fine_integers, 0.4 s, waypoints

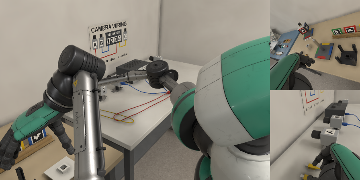R 474 -760 78, 51 -39 -76, -61 -80 0, 13, tips 15 27 124, 15 67 126, 6 43 74, -10 40 67, -21 39 60. L 491 -81 296, 0 0 -100, -100 0 0, 96, tips 15 12 123, 21 -106 124, 4 -106 125, -13 -107 122, -28 -104 102. Base. Camera 356 298 612, -15 -89 -43, -99 17 0
47362,-76044,7811,26127,-8811,9564,1346,1505,2651,12428,1529,6654,12579,613,4341,7426,-987,4022,6656,-2085,3921,5977,49066,-8147,29572,22222,-22204,-10,9600,1505,1198,12309,2111,-10565,12424,398,-10618,12530,-1255,-10691,12154,-2813,-10436,10222,0,0,0

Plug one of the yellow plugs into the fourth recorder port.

49406,-76722,2999,26223,-8653,9595,1329,1515,2651,12429,1516,6630,12576,604,4351,7447,-1074,4025,6618,-2047,3925,5977,49067,-8154,29567,22221,-22204,-7,9600,1504,1197,12309,2111,-10565,12424,398,-10618,12530,-1255,-10690,12154,-2813,-10436,10223,17,22,4
